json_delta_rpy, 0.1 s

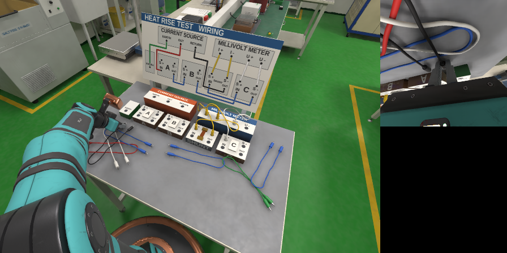R 557 265 816, 56 -20 -80, 33 94 0, 12. Camera 67 -167 1484, 64 13 -76, 21 -98 2

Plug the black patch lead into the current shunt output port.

{"arm": {"position": {"x": -4.6, "y": -0.8, "z": 6.8}, "grip": 0.00}}
